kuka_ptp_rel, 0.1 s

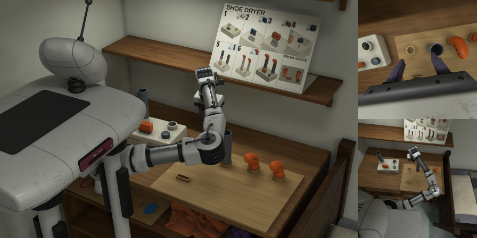R joints 68 97 -74 102 92 -91 33, 763 -137 1047, 26 1 -96, 4 -100 0, 67. Torso joints 635. Base. Camera -778 -937 2064, 73 46 -51, 51 -86 -3

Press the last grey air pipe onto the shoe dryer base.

PTP_REL {A1 1.30, A2 -0.94, A3 -0.68, A4 -0.74, A5 -0.73, A6 0.63, A7 -2.23}
SET_torso({t1 -0.9})
